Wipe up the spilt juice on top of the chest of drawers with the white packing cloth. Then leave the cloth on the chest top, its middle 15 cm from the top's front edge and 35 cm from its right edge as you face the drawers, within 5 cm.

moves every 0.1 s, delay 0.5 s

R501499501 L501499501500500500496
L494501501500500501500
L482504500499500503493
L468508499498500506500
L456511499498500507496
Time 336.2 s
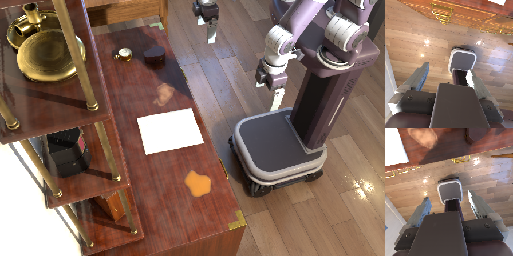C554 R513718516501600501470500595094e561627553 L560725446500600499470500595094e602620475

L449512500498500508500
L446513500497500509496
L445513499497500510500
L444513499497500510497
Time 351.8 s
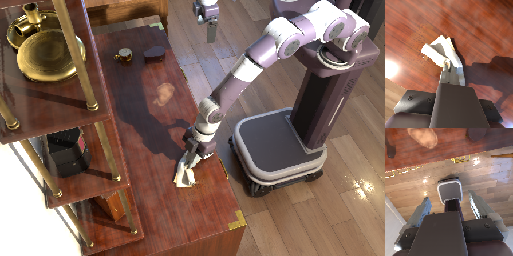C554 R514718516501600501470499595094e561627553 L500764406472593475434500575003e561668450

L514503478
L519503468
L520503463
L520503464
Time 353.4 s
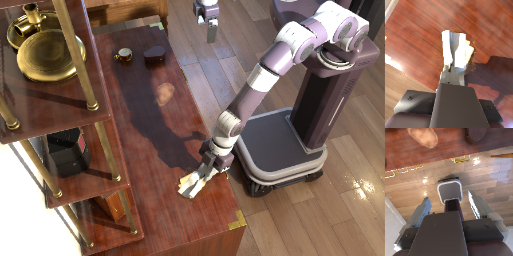C554 R514718516501600501470499595094e562627553 L511764395473593475434500575003e567666443

L516504504
L509504519
L498503532
L487504540
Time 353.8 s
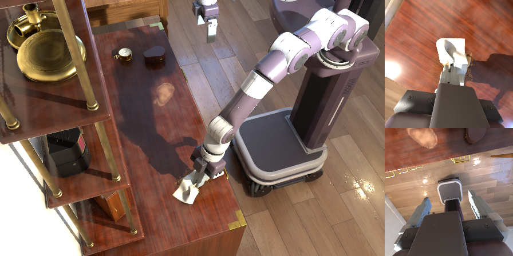C554 R513718517501600501470500595094e561627553 L507764387472593476434500575003e566672440

L479503541
L476503538
L479503531
L484503523
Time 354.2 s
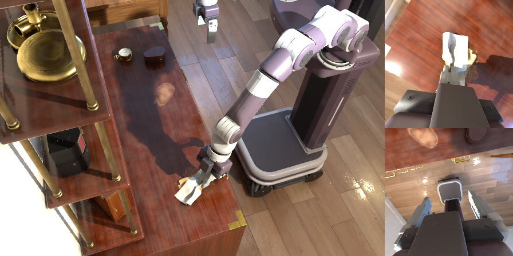C554 R514718516501600501470499595094e562627553 L510764392472593475434500575003e567667442

R501499500 L491503514
L497503507
hold
hold
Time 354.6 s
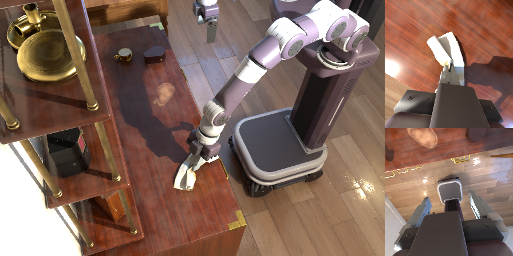C554 R513718516501600501470499595094e561627553 L501764406473593475434501575003e562667450

hold
R498500507 L499493508500503500500
R496500514 L496481513500506500500
R494499522 L492466520500509500500
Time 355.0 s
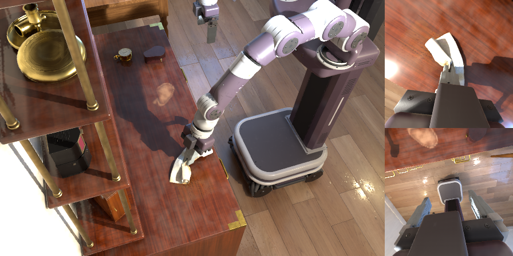C554 R514718516501600501470499595094e562627553 L499764409472593475434500575003e561667452

R493499527 L489458528501510500500
R492499529 L485460536501511500500
R492499530 L482467543500512500500
R491499529 L479477548500513500500
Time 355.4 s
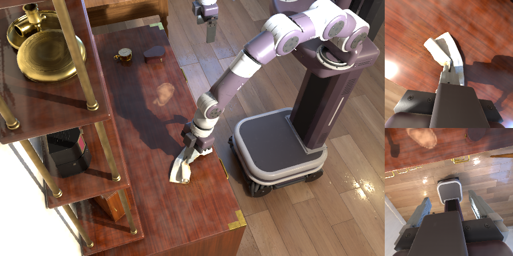C554 R512719519501600501470500595094e561627554 L498761411471593476437500578003e561664454

R492500526 L477485551501514500500
R494500521 L477493553501514501500
R496499515 L477498554501515501500
R498499508 L478500554500515501500
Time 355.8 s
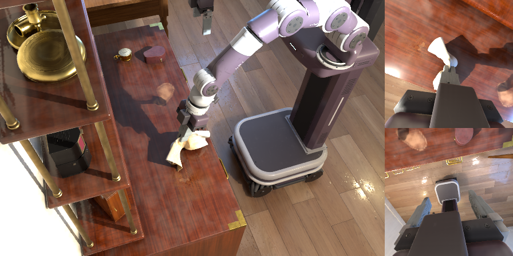C554 R509718531501600500470500595094e561625560 L492745425468593481450500587003e562653462

L478501554500514501500
L477501554501514501500
L477501554501514501500
L478503554501513501500
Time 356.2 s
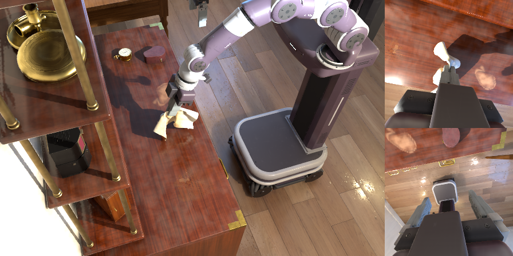C554 R506718540501600500470500595094e560625563 L481742447464593488469500595003e559652471

L478506553500512501500
L479513551500510501500
L480520548501509501500
L483530540501506501500
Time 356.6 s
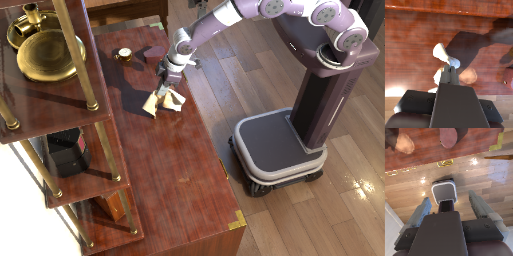C554 R506718540501600501470500595094e560625564 L471743470462593496489500599003e554657481

L487535532500504501500
R502499500 L492532521
L496524512
L499513505
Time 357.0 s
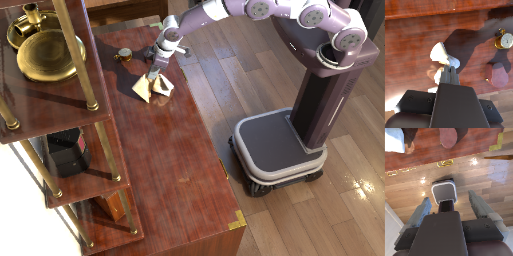C554 R506718540501600501470500595094e560625564 L462748492462593502504500600003e548669491

hold
hold
hold
hold
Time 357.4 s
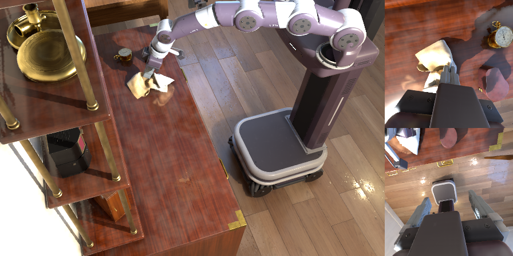C554 R506718540501600500470500595094e560625564 L457761502462592503507500600003e545685496

hold
hold
R502498499 L502499499
hold
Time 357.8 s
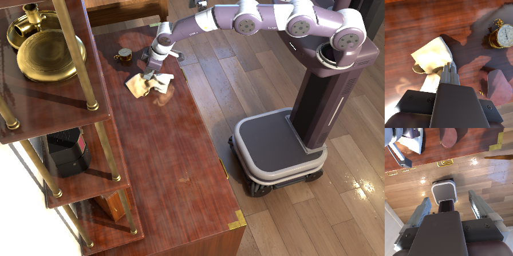C554 R506718540501600500470500595094e560625564 L457763502462592503507500600003e545686496

hold
L502500500
hold
hold
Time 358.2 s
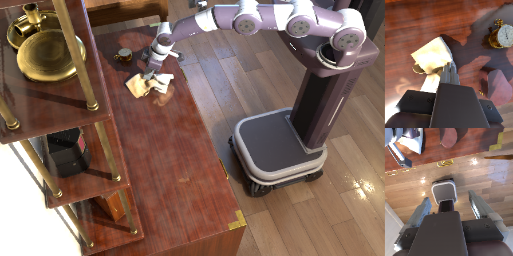C554 R506718540501600500470500595094e561625564 L457763502462592503507500600003e545686496

hold
hold
hold
L504489494500497500500
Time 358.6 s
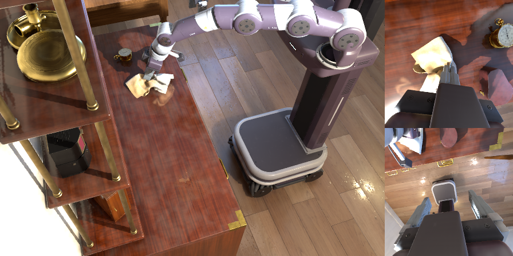C554 R506718540501600500470500595094e561625564 L457763502462592503507500600003e545686496

L506479487500495500500
L509468478500493500500
L513464470500492500500
L516464462500491499500
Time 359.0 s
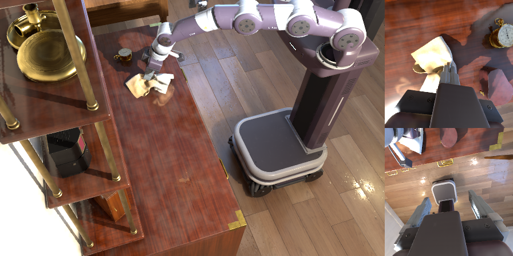C554 R506718540501600500470500595094e561625564 L457763502462592503507500600003e545686496

L518471456500490499500
L519481452500489499500
L520489449500489499500
L521494447500488499500
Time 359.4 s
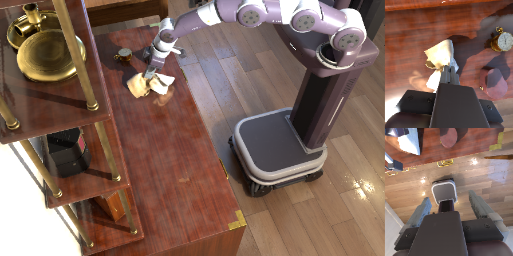C554 R506718540501600500470500595094e561625564 L460753495461592500499500600003e546676494

L522498447500488499500
L521499447499488499500
L521499447499488499500
L521499447499488500500
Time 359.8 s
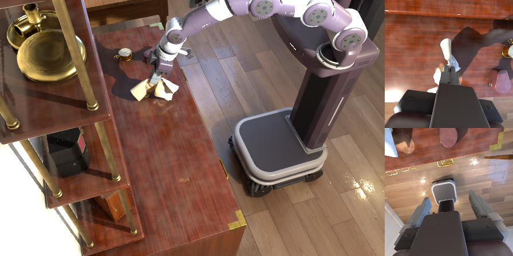C554 R506718540501600500470500595094e561625564 L468743473462592494482499598003e553659483

L522500447500488500500
L521499448500488500500
L521500448499489499500
L521503449499490499500
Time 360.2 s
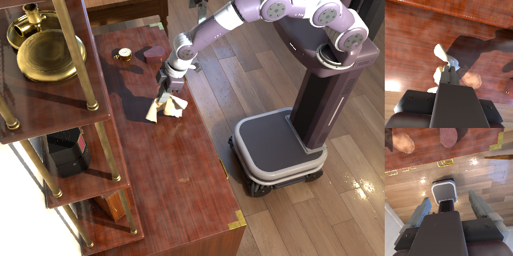C554 R506718540501600500470500595094e561625564 L477742451464593488466499594003e557655473

L520507450500491500500
L519516453500492500500
L518526457499493500500
L514534465499495500500
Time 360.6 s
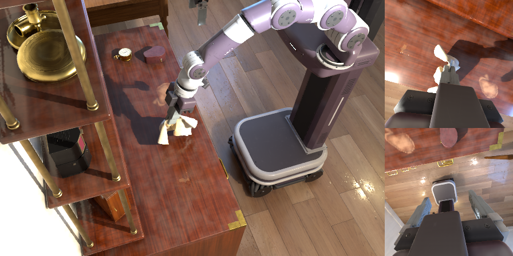C554 R506718540501600500470500595094e561625564 L486743428467593482450499587003e561655463

L511537473
L508531482
L505521489
L503510496
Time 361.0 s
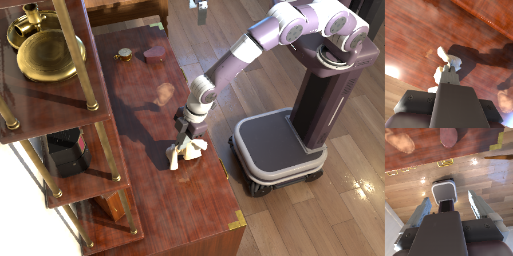C554 R506718540501600501470500595094e561625564 L494750407470593479440499580003e562661452

L502503500
L501501501
hold
L501501499
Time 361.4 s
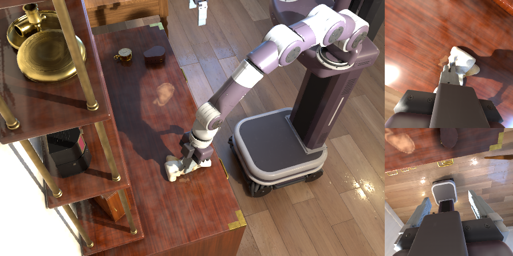C554 R506718540501600501470500595094e561625564 L498763398470593478439499579003e562672446

L501501494
L501502486
L504502476
L509502472
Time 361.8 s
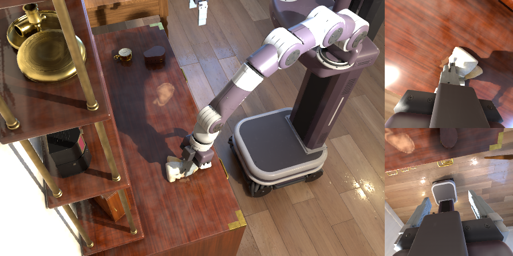C554 R506718540501600501470500595094e561625564 L498764398470593478439499579003e562673446

L517502479
L522502492
L519503508
L511503522
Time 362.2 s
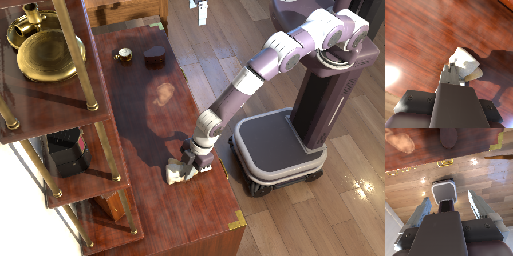C554 R506718540501600500470500595094e561625564 L498764392470593478439499579003e562676443

L497503530
L484503530
L474503519
L469504504
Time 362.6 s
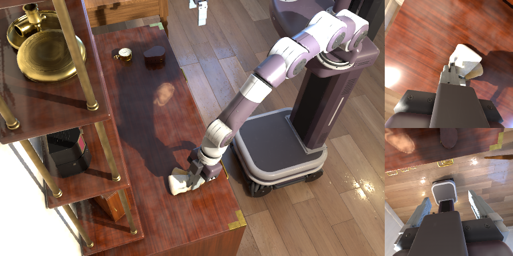C554 R506718540501600501470500595094e560625564 L505764388469592477439499579003e566673440

L475503486
L485503472
L502503468
L516503473
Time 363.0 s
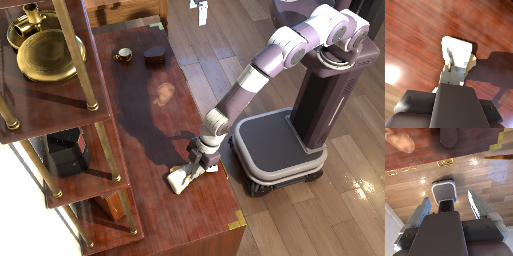C554 R506718540501600501470500595094e560625563 L500764397471593477439500579003e562672445

L524503487
L525504504
L517504520
L507503530
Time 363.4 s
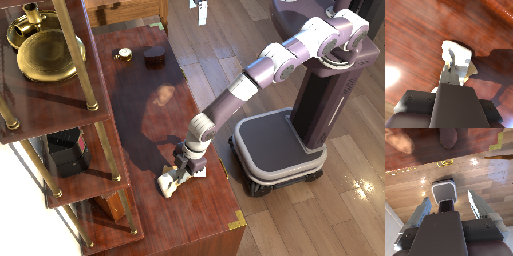C554 R506718540501600500470500595094e560625564 L493764388471593478439499579003e561685441

L493503527
L483504517501500499500
L483504499
L490503485
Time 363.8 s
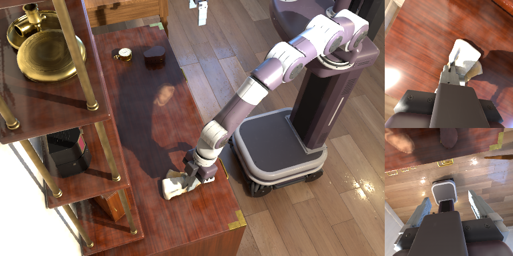C554 R506718540501600501470500595094e560625564 L501764388469592477439499579003e564676440

L501503480
L511503484
L515503498
L515504514
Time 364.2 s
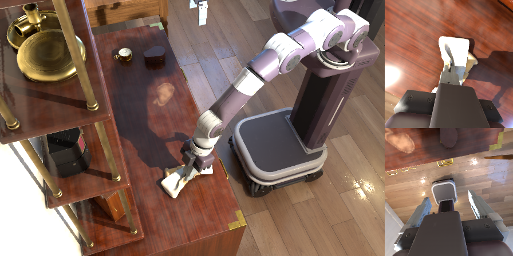C554 R506718540501600500470500595094e560625564 L496764393471593477439500579003e561678444

L506504528
L496504538
R500500502 L490504543
L488504543
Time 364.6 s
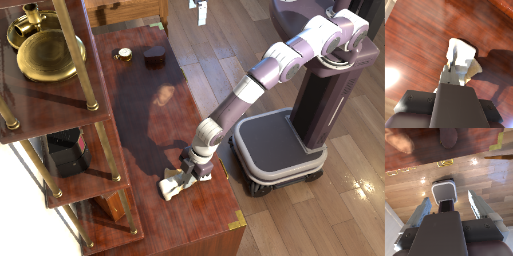C554 R506718540501600501470500595094e560625564 L498764388469592477439499579003e563679441

L486504542501500499500
L486504541
L488504535
L491504527
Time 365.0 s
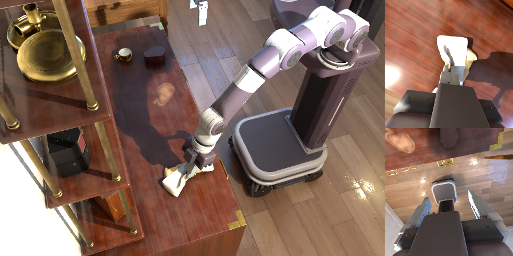C554 R506718540501600501470500595094e560625564 L498764398470592476439500579003e562673445

L495504516
hold
hold
L501504503
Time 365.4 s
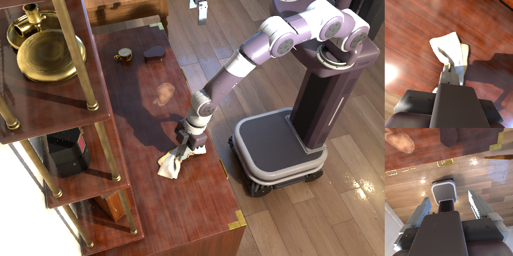C554 R506718540501600501470500595094e560625564 L491764416470592476438500579003e558669456

L500498502500501500500
L499491506500503500500
L496482512501506500500
L494469521501509500500
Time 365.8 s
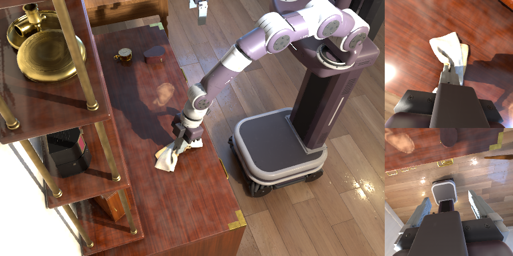C554 R506718540501600501470500595094e560625564 L490764419470593477439500579003e557669458

L491460528500510500500
L487461536500511500500
L483467543500513500500
L481477549500514500500
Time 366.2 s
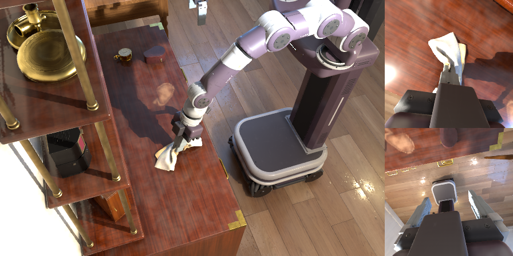C554 R506718540501600501470500595094e560625564 L489762421469593478441500581003e557668458

L480486552501514500500
L480493553501514500500
L480498554500515501500
L480500554500515501500
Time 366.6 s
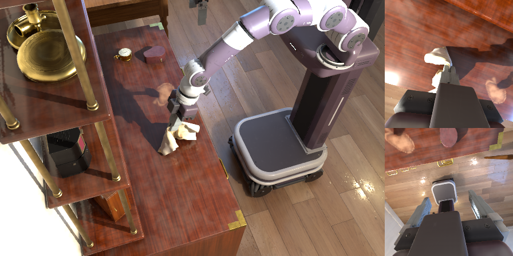C554 R506718540501600501470500595094e561625564 L484747434466592483454500589003e559658464

L480501554501514501500
L480503554501513501500
L480506553501512501500
L481514551500511501500
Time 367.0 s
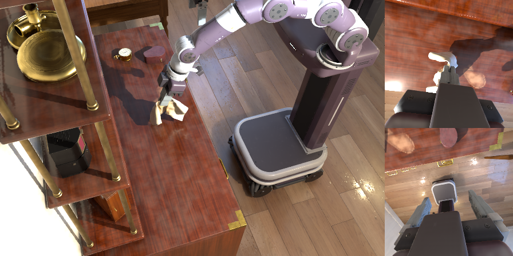C554 R506718540501600501470500595094e561625564 L474742458463593491477500597003e556656477

L483521548500510501500
L485530541501507501500
L488535532501505501500
L493532521
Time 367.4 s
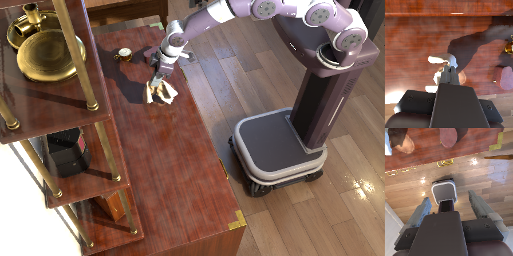C554 R506718540501600501470500595094e561625564 L465744481462593499495500600003e551663486

L497524512
L499512505
L501504501
hold
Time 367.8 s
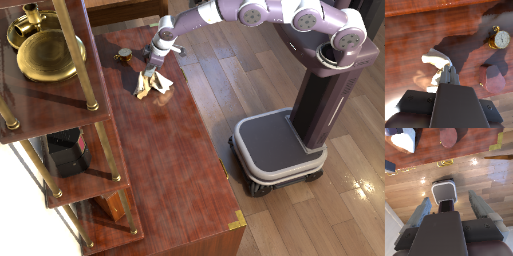C554 R506718540501600501470500595094e561625564 L458756499462593503506500600003e546679494

hold
hold
hold
hold
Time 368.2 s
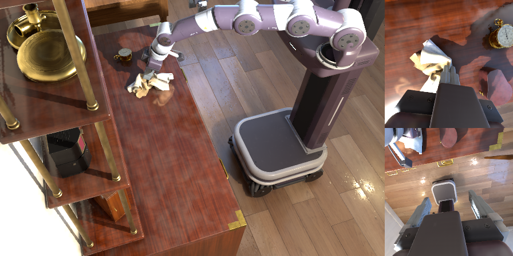C554 R506718540501600500470500595094e561625564 L457763502462592503507499600003e545686496

hold
hold
hold
hold
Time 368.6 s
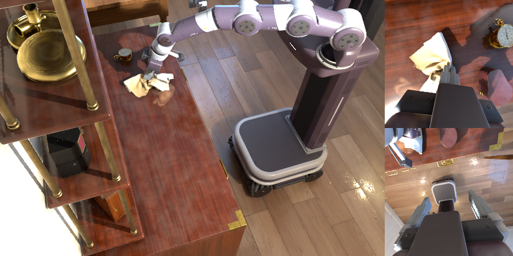C554 R506718540501600500470500595094e561625564 L457763502462592503507499600003e545686496

L501499500500500500532
hold
hold
hold
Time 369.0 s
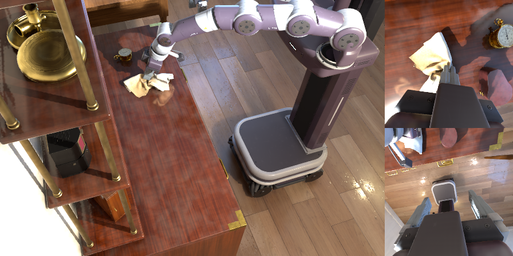C554 R506718540501600500470500595094e561625564 L457763502462592503507499600003e545686496

hold
hold
hold
hold
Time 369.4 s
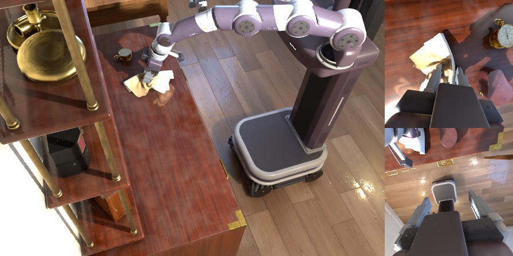C554 R506718540501600500470500595094e561625564 L457763502462592503507499600035e545687496

hold
hold
hold
hold
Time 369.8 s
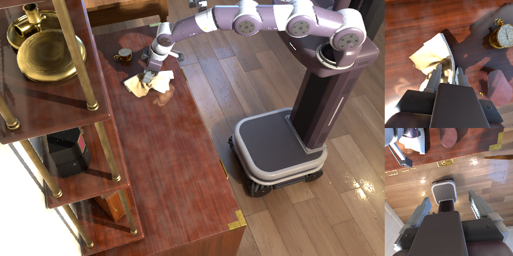C554 R506718540501600500470500595094e561625564 L457763502462592503507499600035e545687496

hold
hold
hold
hold
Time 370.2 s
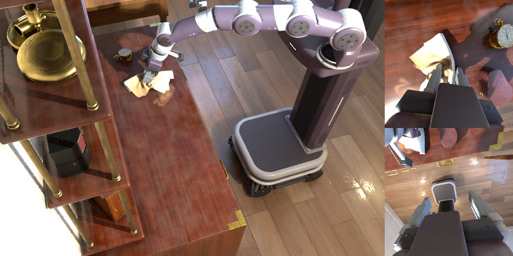C554 R506718540501600500470500595094e561625564 L457763502462592503507499600035e545687496

hold
hold
hold
hold
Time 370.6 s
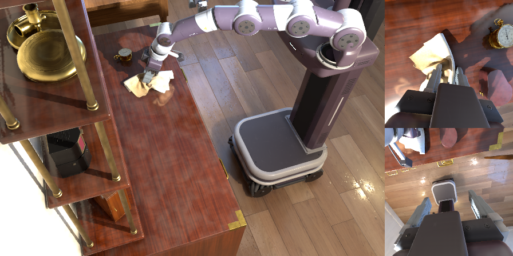C554 R506718540501600500470500595094e561625564 L457763502462592503507499600035e545687496

hold
hold
hold
hold
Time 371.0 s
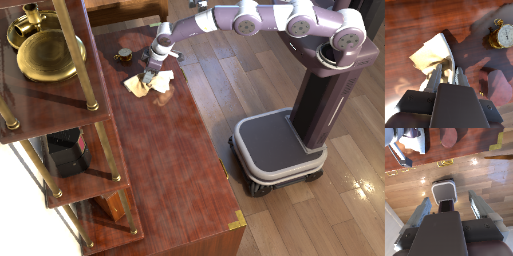C554 R506718540501600500470500595094e561625564 L457763502462592503507499600035e545687496

hold
hold
hold
hold
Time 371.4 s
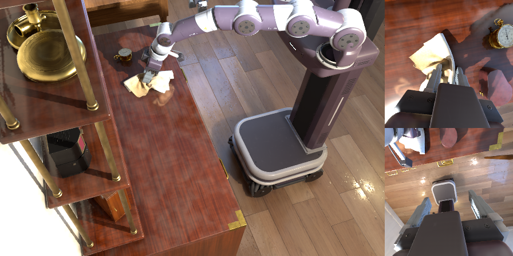C554 R506718540501600500470500595094e561625564 L457763502462592503507499600035e545687496

hold
hold
hold
hold
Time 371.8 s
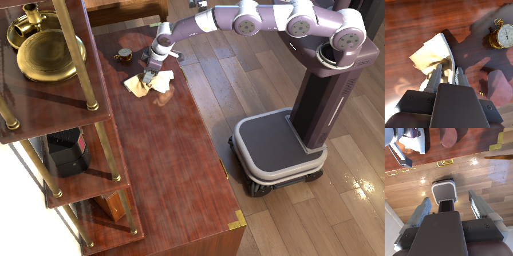C554 R506718540501600500470500595094e561625564 L457763502462592503507499600035e545687496

hold
hold
hold
hold
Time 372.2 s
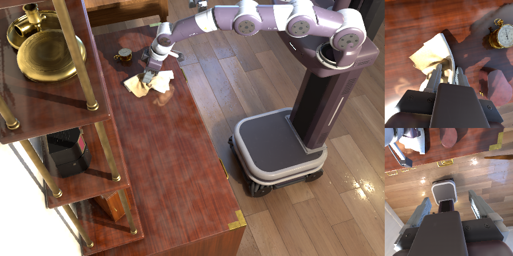C554 R506718540501600500470500595094e561625564 L457763502462592503507499600035e545687496

hold
hold
hold
hold
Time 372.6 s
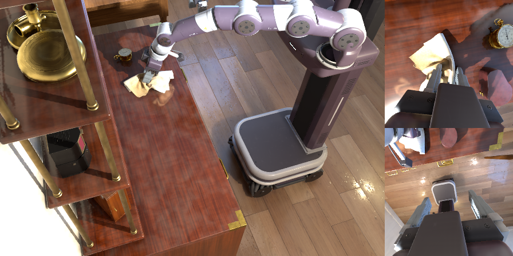C554 R506718540501600500470500595094e561625564 L457763502462592503507499600035e545687496

hold
hold
hold
hold
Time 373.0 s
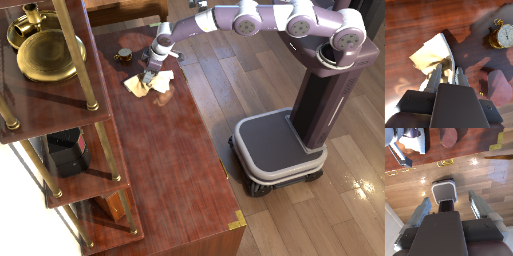C554 R506718540501600500470500595094e561625564 L457763502462592503507499600035e545687496

hold
hold
hold
hold
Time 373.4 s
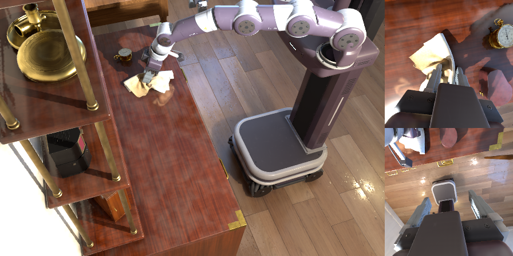C554 R506718540501600500470500595094e561625564 L457763502462592503507499600035e545687496

hold
hold
L502498500500500500503
L502495500
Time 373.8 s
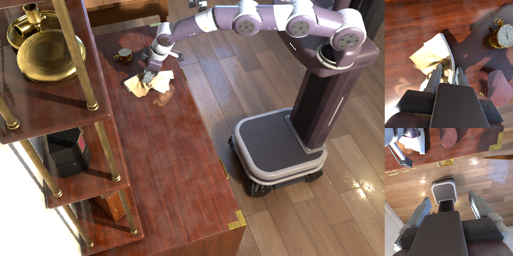C554 R506718540501600500470500595094e561625564 L457763502462592503507499600035e545687496

L503490499
L504481499
L506472499500500500523
L512464499
